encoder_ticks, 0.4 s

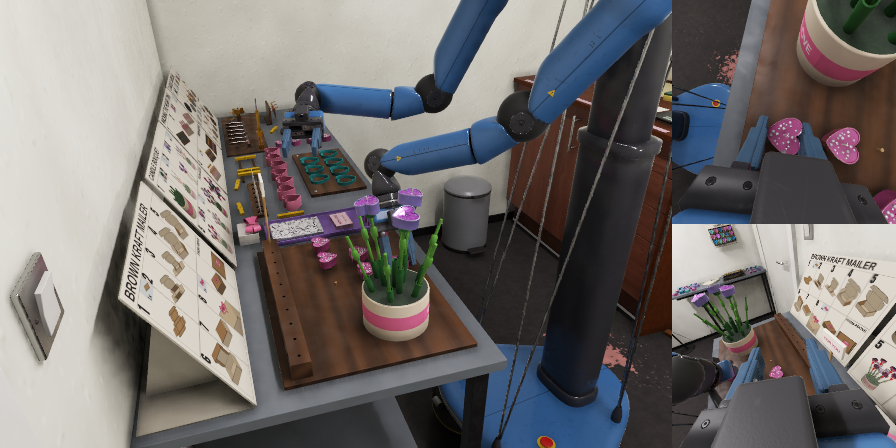R joints 27 18 79 73 -93 -83, 594 -235 260, 42 86 -29, 90 -44 0, 57. L joints -45 29 44 -27 -94 130, 453 -12 39, 7 56 -83, 99 -14 -1, 42. Torso joints 839. Base. Camera 899 829 660, -30 -83 -48, -93 37 -6
2352,2257,2948,2882,993,1106,57,1541,2379,2545,1745,973,3524,42,839,0,0,2048

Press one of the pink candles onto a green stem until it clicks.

2352,2257,2949,2882,993,1106,57,1543,2329,2699,1743,892,3459,32,839,0,0,2048
